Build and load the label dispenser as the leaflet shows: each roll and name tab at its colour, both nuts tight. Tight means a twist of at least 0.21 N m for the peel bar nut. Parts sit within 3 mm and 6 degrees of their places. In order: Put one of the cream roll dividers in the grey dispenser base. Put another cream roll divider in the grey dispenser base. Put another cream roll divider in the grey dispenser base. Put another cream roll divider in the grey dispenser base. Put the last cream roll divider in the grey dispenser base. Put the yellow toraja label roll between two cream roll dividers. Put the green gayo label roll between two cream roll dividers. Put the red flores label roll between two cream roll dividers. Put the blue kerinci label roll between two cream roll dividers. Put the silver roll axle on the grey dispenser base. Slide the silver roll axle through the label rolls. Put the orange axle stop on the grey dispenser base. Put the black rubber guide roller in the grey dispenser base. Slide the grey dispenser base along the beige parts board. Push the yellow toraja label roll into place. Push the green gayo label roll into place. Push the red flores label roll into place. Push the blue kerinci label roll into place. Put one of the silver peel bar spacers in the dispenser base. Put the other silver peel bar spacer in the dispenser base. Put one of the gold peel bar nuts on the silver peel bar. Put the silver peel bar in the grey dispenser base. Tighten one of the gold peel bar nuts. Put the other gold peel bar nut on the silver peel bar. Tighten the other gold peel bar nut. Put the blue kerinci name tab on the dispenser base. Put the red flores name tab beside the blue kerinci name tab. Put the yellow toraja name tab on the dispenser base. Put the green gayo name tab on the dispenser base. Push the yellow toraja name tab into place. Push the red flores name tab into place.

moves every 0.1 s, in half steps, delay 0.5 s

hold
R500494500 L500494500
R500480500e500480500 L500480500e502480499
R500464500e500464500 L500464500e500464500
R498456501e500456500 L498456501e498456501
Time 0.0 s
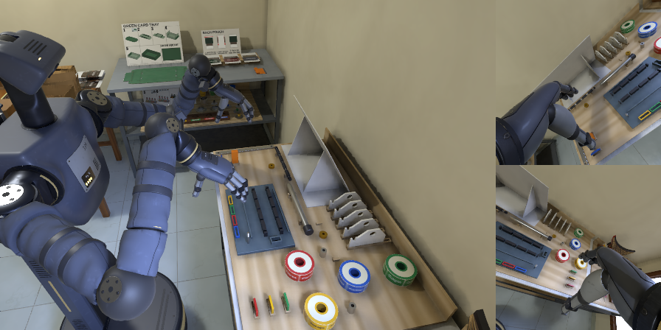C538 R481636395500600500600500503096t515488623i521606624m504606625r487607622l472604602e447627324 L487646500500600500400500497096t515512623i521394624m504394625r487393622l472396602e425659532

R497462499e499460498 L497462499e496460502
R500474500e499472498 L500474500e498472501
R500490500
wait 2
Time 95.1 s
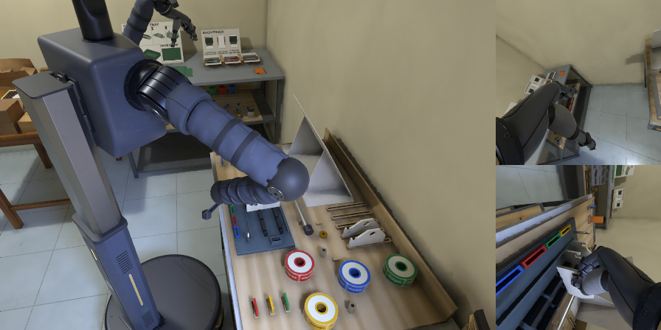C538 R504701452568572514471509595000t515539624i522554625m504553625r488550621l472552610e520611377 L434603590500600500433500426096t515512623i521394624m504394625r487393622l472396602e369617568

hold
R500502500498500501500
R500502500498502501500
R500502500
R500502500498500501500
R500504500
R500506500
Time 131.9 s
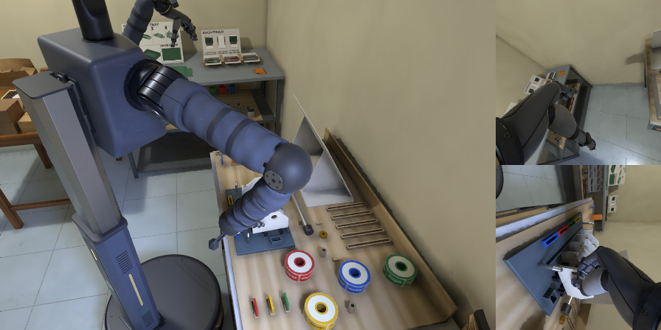C538 R509700426566572521466504594000t515539624i522554626m504553625r488552621l473551610e518595367 L434603590500600500433500426096t515512623i521394624m504394625r487393622l472396602e369617568

hold
hold
Rt495529485i498480490r501494497
hold
hold
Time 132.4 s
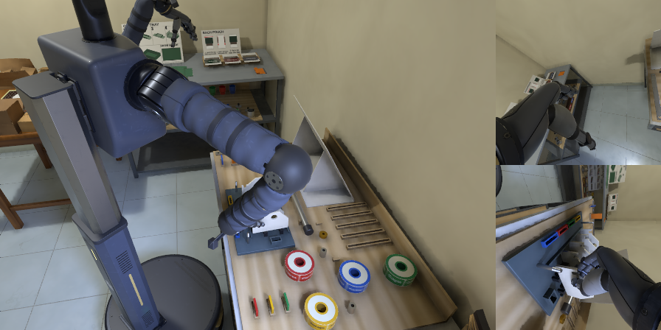C538 R509700427567572520468504595000t515539624i522554625m504553625r488552621l473552610e518595367 L434603590500600500433500426096t515512623i521394624m504394625r487393622l472396602e369617568

Ri500479490r500495498
hold
hold
hold
R500502500
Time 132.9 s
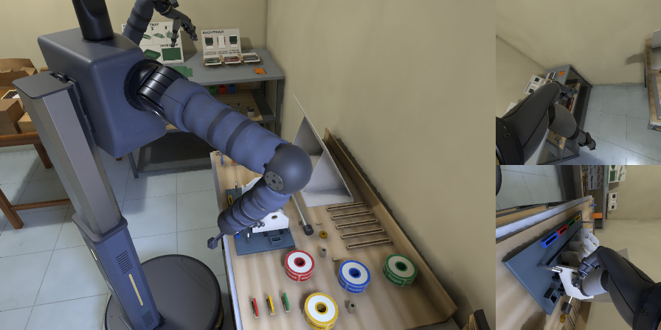C538 R509700427567572519468504595000t515539624i519554625m504553625r488552621l473551610e518595367 L434603590500600500433500426096t515512623i521394624m504394625r487393622l472396602e369617568

Rr501494497
R497502499500498500500
R497502499
R497502499500498500500
R497504499
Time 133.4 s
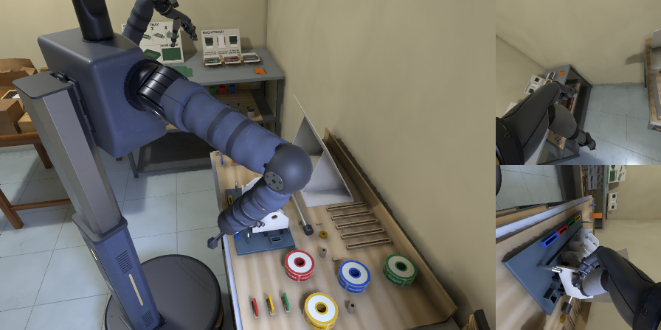C538 R509700427567572519468504595000t514539624i520554625m504553625r488552621l473551610e518595367 L434603590500600500433500426096t515512623i521394624m504394625r487393622l472396602e369617568

R498506501
R500506500
R500506500
R498506501
R498506501
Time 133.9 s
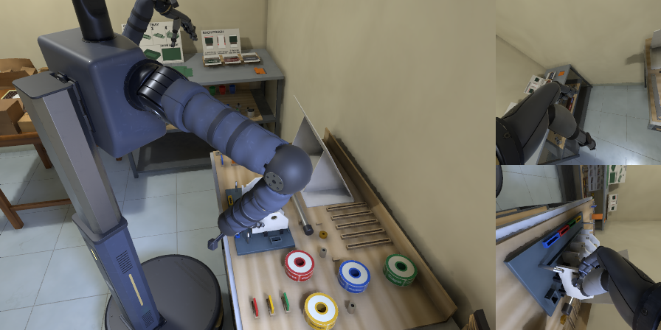C538 R509701426566572520467504594000t514539624i520554625m504553625r488552621l473551610e518596367 L434603590500600500433500426096t515512623i521394624m504394625r487393622l472396602e369617568

R500506500
R500506500
R500506500
R500506500
R500506500
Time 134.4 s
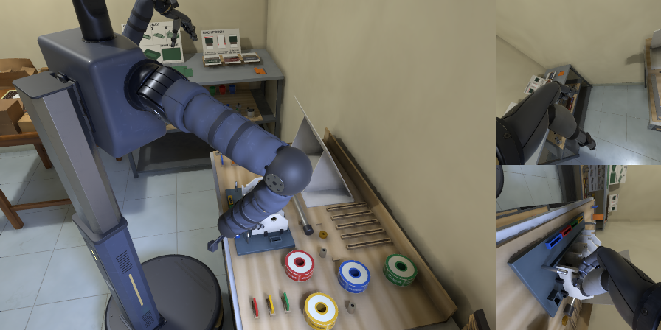C538 R509703426566572520467504594000t514539624i520554625m504553625r488552621l473551610e518597368 L434603590500600500433500426096t515512623i521394624m504394625r487393622l472396602e369617568

R500506500t497529485m500492496
R499506503
R499506503
R498508501
R500500500
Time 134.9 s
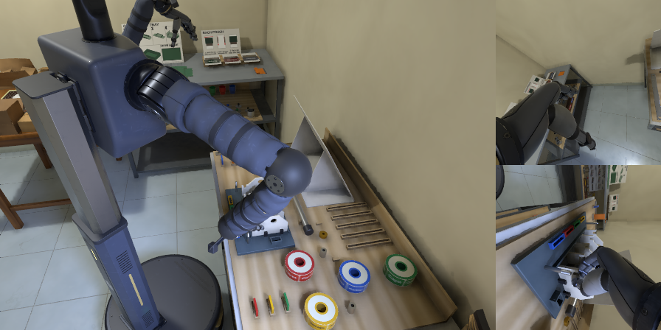C538 R509705426566572520467504594000t514539624i520554625m504553625r488552621l473551610e518599369 L434603590500600500433500426096t515512623i521394624m504394625r487393622l472396602e369617568

R500498500
hold
hold
hold
Rt499530485m501493496r501495498
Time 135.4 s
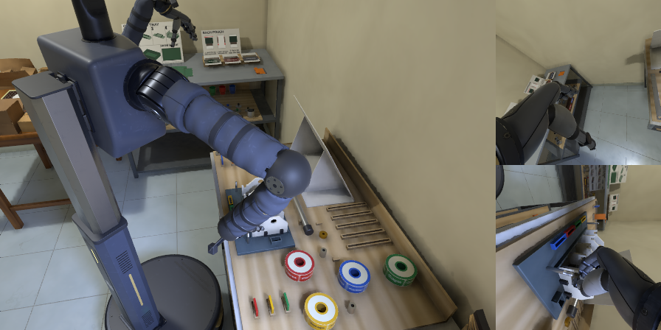C538 R509706427567572520467504594000t513539624i520554625m503553625r488552621l473551610e518600370 L434603590500600500433500426096t515512623i521394624m504394625r487393622l472396602e369617568

hold
hold
hold
hold
hold
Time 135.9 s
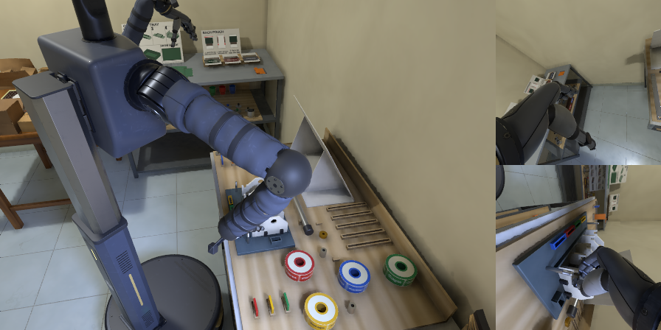C538 R509705427566572520467504594000t514539624i520554625m503553625r488552621l473551610e518600369 L434603590500600500433500426096t515512623i521394624m504394625r487393622l472396602e369617568

Rt499520492i500487494m501495498r501497499
Rt500505499i500497499m500499500r500499500
Rt500499500i500501500m500501500r500501500l500501500
Rt499498500i499502500m500502500r500502500l500503500
Rt499497499i500503499m500504499r500504500l500504500
Rt499496500i500505500m500506500r500507500l500507500
Rt500494500i500506500m500507500r500508500l500509500
Rt501496500i501505500r500507500
Rt501498500i501502500l500506500
hold
